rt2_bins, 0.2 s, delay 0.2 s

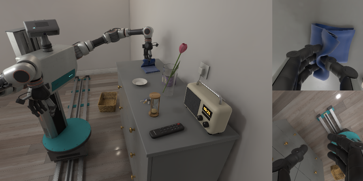R 375 -422 904, 0 0 -100, -100 0 0, 42, tips 0 -31 145, 23 29 147, 0 29 147, -23 29 146. L 666 461 897, 8 -13 -99, 56 -82 15, 5, tips 0 15 145, 23 0 145, 0 -8 147, -23 0 145. Base. Camera 956 -866 1375, -25 82 -51, 96 29 0

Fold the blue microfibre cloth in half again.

0 128 128 128 128 128 128 170 128 128 128 128 128 128 128 128 128 128 128 128 132 123 115 127 127 128 255 128 128 128 128 128 128 128 128 128 128 128 128 128 128 128
